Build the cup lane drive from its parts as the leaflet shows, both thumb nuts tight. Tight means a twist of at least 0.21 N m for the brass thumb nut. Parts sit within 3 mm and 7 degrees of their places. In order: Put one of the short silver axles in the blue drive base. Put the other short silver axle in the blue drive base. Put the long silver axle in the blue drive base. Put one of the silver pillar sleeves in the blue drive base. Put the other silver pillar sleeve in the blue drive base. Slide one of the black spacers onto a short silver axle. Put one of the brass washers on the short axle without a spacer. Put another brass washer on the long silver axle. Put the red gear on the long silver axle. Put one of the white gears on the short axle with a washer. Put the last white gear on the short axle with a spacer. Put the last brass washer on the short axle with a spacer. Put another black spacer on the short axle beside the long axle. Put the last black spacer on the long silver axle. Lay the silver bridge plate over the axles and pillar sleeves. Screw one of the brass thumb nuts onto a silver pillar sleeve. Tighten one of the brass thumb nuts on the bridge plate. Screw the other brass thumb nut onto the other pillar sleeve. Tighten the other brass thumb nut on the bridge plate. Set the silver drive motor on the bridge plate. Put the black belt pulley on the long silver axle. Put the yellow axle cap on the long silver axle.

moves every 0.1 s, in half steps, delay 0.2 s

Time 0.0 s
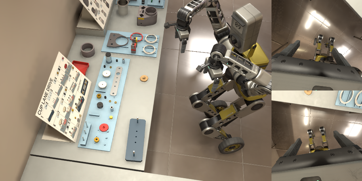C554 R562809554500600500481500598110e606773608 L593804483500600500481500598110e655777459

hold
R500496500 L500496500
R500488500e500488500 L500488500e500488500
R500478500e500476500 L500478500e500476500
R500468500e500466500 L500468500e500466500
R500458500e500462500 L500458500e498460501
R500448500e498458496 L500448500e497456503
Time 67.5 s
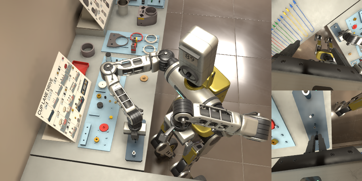C554 R497857430500600500600500490012e465795494 L537757377500600500448500585110e603730375

R500510500
R500510500
R501510502
R501510502
R500510500
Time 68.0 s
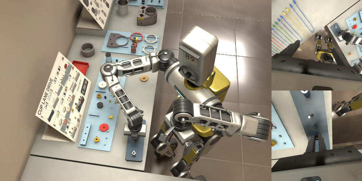C554 R497860430500600500600500490012e465797494 L537757377500600500448500585110e603730375

R499508498
R500508500
R500510500
R500510500
R500510500
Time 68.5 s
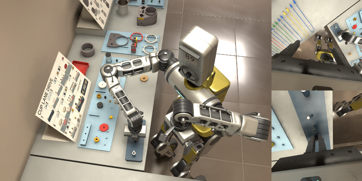C554 R498862430500600500600500490012e465798494 L537757377500600500448500585110e603730375

R500510500
R500510500
R500510500
R500510500
R500508500
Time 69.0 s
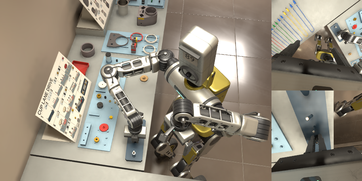C554 R498865430500600500600500490012e465800494 L537757377500600500448500585110e603730375

hold
hold
R500500500500502500510
hold
hold
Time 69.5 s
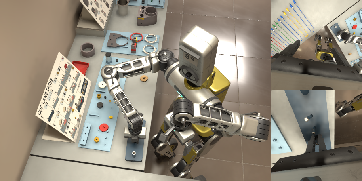C554 R498866430500600500600500490012e465801494 L537757377500600500448500585110e603730375

hold
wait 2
R500480500500500500505
R500454500
R500426500
R498410505
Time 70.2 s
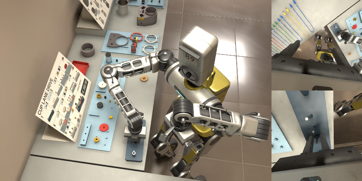C554 R498861430500600500599500489027e465798494 L537757377500600500448500585110e603730375

R489422535
R480448570
R474474592500498500500
R471492600e500492611
R470500602e509496622
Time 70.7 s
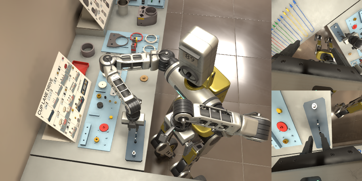C554 R494844440499600499599500490027e463790503 L537757377500600500448500585110e603730375

R470502604e520504624
R469502605e534504620
R469502605502498499500
R470500604
R470500604
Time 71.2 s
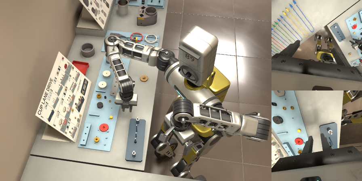C554 R486844469500600499600500491027e468790536 L537757377500600500448500585110e603730375

R470502602
R470500602
R470500602
R469500605
R469500605
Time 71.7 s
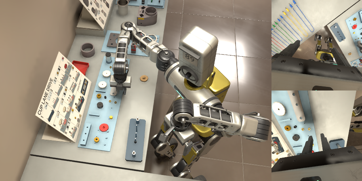C554 R477844501500600499600500491027e494792571 L537757377500600500448500585110e603730376

R470500602
R470500602e576508531 Le500498500
R468500603502498499500e566512522
R470500602
R470500602
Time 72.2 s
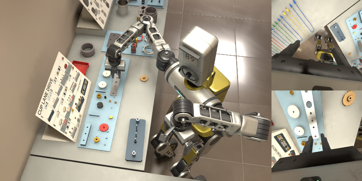C554 R469844527500600499600500491027e514793581 L537757377500600500448500585110e603730376

R470500602501498502500
R470504602
R472510592e516504502
R477520577e509510501
R483538553
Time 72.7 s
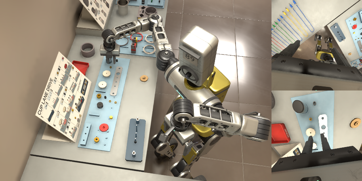C554 R461845555500600499600500492027e526793584 L537757377500600500448500585110e603730375

R491554530
R497564512
R499566503
R499554498
R500538500
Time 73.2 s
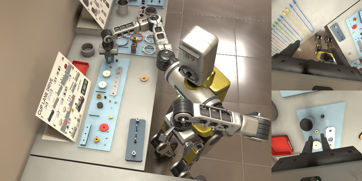C554 R458858566500600500600500493027e527794584 L537757377500600500448500585110e603729375

R500520500
hold
hold
hold
R500510500e497508499
R501520497
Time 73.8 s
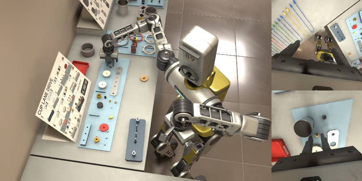C554 R458865565500600500600500493027e526794584 L537757377500600500448500585110e603729375

R501520497
R500516500
R500510500
hold
hold
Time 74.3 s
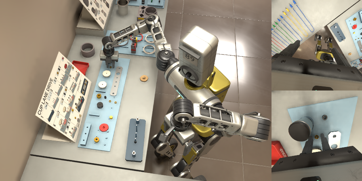C554 R458870565500600500600500493027e525795584 L537757377500600500448500585110e603730375

hold
R500500500500500500473
hold
hold
hold
hold
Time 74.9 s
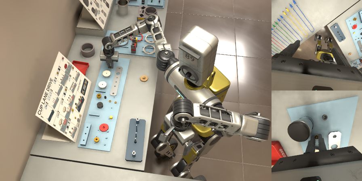C554 R458870565500600500600500493012e525795584 L537757377500600500448500585110e603730375

hold
R500478500
R500452500
R500424500e514498503
R500406496e514502503
R510412472e507502501
R519432444e500500500
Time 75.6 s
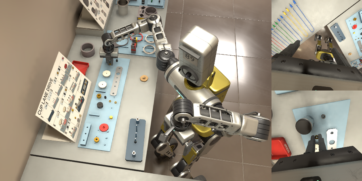C554 R458860565499600500600500493011e527794584 L537757377500600500448500585110e603730375

R526460417e488498498
R530484402e479498496
R532496397e472500495
R533500394e462498492
R533502394e452494490
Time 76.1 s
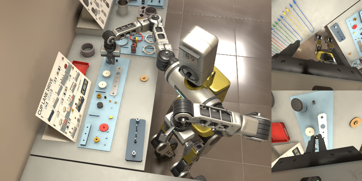C554 R463844548500600500600500493011e526794584 L537757377500600500448500585110e603730375

R533500394499502498500e438496483
R533500394e427498477
R534500396
R534500396
R534500396
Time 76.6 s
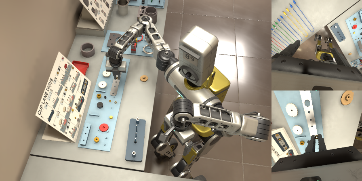C554 R472844519500600501600500492011e511793580 L537757377500600500448500585110e603730375

R531500395498502501500
R531500395
R534500396e409490400
R534500396e417488392
R532500397e429492380
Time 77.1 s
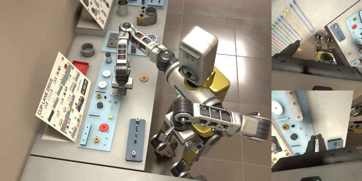C554 R482844490500600500600500491011e484792562 L537757377500600500448500585110e603730375

R534500396e442496375
R533500394e455494375
R533500394498502501500e469494376
R533502399e482496382
R530506407
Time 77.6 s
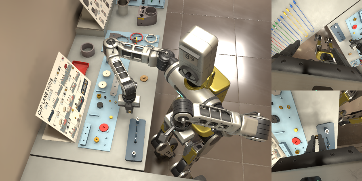C554 R491844461500600500600500491011e465789528 L537757377500600500448500585110e603730376

R522524430499500498500
R515538454
R506542478
R499536494
R500520500
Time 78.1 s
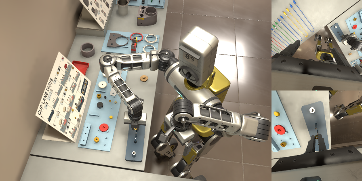C554 R498849439500600500599500490011e463791502 L537757377500600500448500585110e603730375

hold
hold
hold
R500502500
R500504500
R500506500
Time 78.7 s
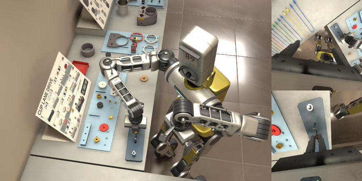C554 R498854438500600500599500490011e464794501 L537757377500600500448500585110e603730375

R500508500
R500510500
R500510500
R500510500
R500510500
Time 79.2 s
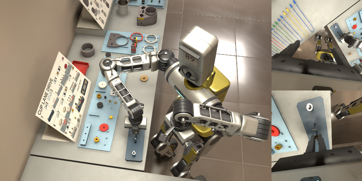C554 R498856438500600500599500490011e464795501 L537757377500600500448500585110e603730375

R500510500
R500510500
R500510500
R500510500
R500510500
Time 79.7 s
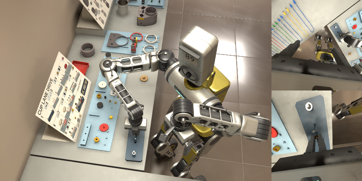C554 R498859438500600500599500490011e464797501 L537757377500600500448500585110e603730375

R500510500
R500510500
R500510500
R500508500
R500508500
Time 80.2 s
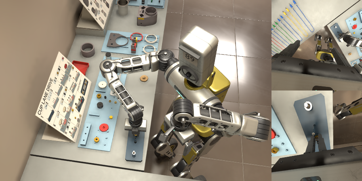C554 R498862438500600500599500490011e464798501 L537757377500600500448500585110e603730375

R500510500
R500512500
R500510500
R500510500
R500510500
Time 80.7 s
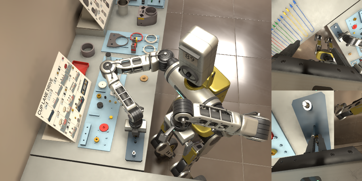C554 R498865438500600500599500490011e464800501 L537757377500600500448500585110e603730375

R500508500
R500506500
R500504500
hold
hold
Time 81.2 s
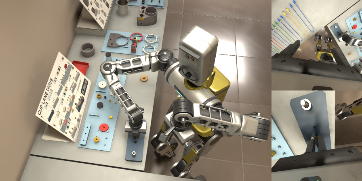C554 R498867438500600500599500490011e464801501 L537757377500600500448500585110e603730375

R500500500501500502511
hold
hold
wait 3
R500482500500500500504
R500458500
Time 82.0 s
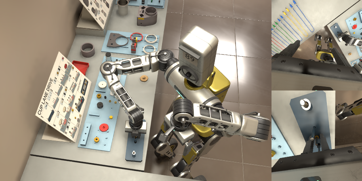C554 R498867438499600500599501490022e464801500 L537757377500600500448500585110e603730375

R500432500
R497416503
R488420523500494500500e496452532
R477438547500488500500e497462558
R464464570500482500500e500478587
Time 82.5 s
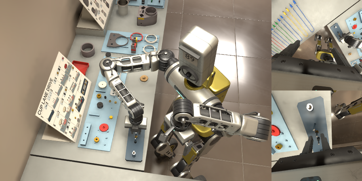C554 R498853439499600500599501490026e464794501 L537757377500600500448500585110e603730375

R457488582501476497500
R454498587502474499500
R453500590500476500500
R453500590500476500500
R453500590502476499500
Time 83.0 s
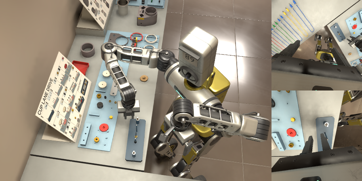C554 R488844457500600500600500508026e465789526 L537757377500600500448500585110e603730376

R453502590503476501500
R454506587501476502500
R458518581500478500500
R463532570502480499500
R472544551502484499500
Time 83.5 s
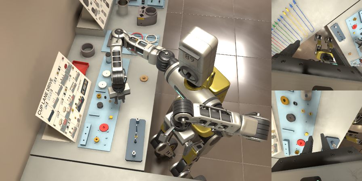C554 R475844482500600499595501531026e478792555 L537757377500600500448500585110e603730376

R482552534501490502500
R488558523501494502500e512502512
R493558514500496500500
R496548506
R499534503
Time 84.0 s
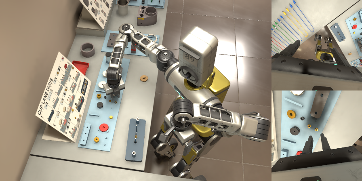C554 R469857495500600500590500543026e487794565 L537757377500600500448500585110e603730376

R500516500
hold
hold
R502512499
R502522499
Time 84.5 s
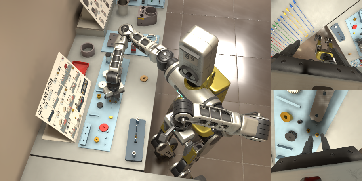C554 R468865496500600500590500544026e487795565 L537757377500600500448500585110e603730375

R500522500
R500518500
R500510500
hold
hold
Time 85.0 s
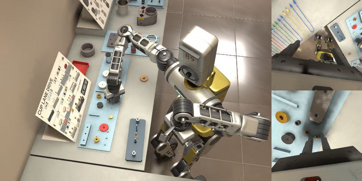C554 R468869496500600500590500543026e486796564 L537757377500600500448500585110e603730375

R500500500500500500473
hold
hold
hold
hold
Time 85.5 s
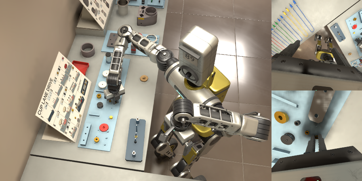C554 R468870496500600500590500543011e486796564 L537757377500600500448500585110e603730375

hold
R500480500
R502454499
R504426494500502500500
R511408485500504500500
R522410465500510500500
R534426442502514499500
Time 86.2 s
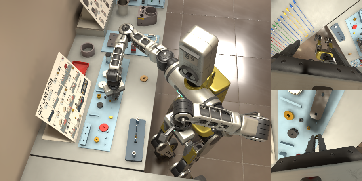C554 R469857495500600500591501542011e487794565 L537757377500600500448500585110e603730375

R546456424502520499500e441482434 Le501500502
R554480412500524500500
R558494408499524498500
R558500408499524498500
R557500408500526500500
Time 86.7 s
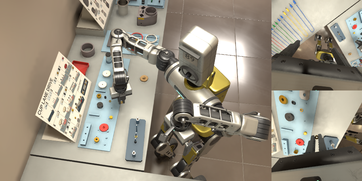C554 R480843476499600500596501526011e475790551 L537757377500600500448500585110e603730376

R557500408498526501500e465492382
R553504416497522499500e480492387
R547510426497520499500
R531518450498514501500
R517522473500508500500
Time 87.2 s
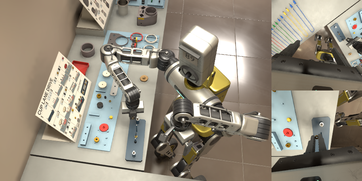C554 R496844452500600500600500504011e464789519 L537757377500600500448500585110e603729376

R506514489
R501504497
hold
hold
hold
R498502501
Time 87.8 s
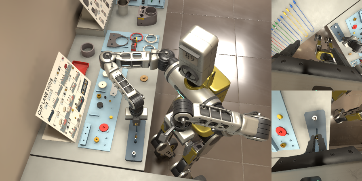C554 R499848447500600500600500499011e463791509 L537757377500600500448500585110e603729376

R498504501
R501506502
R501510502
R500510500
R500510500
R500510500
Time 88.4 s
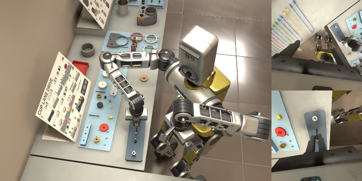C554 R499849447500600500600500499011e463791509 L537757377500600500448500585110e603729375

R500510500
R500510500
R502512499
R502512499
R500510500
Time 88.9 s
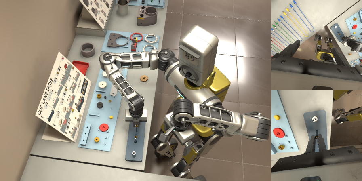C554 R499852447500600500600500499011e463793509 L537757377500600500448500585110e603729375

R500510500
R500510500
R500510500
R500510500
R500510500
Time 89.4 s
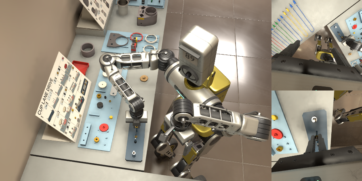C554 R499856447500600500600500499011e463795509 L537757377500600500448500585110e603729375

R500510500
R500510500
R500512500
R500512500
R500510500
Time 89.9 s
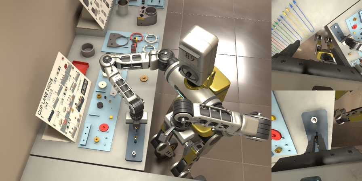C554 R499858447500600500600500499011e463796508 L537757377500600500448500585110e603729375

R500510500
R500510500
R500510500
R500510500
R500510500
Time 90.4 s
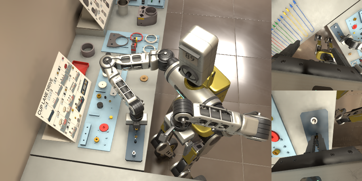C554 R499861447500600500600500499011e463798508 L537757377500600500448500585110e603729375

R500510500
R500510500
R500510500
R500510500
R500510500
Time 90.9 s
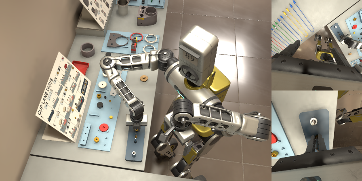C554 R499864447500600500600500499011e463800508 L537757377500600500448500585110e603729375

R500512500
R500512500
R500508500
hold
hold
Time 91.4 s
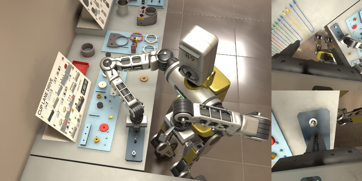C554 R499867447500600500600500499011e464801508 L537757377500600500448500585110e603729375

R500502500499500498511
hold
hold
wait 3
R500482500501500502503
R500458500
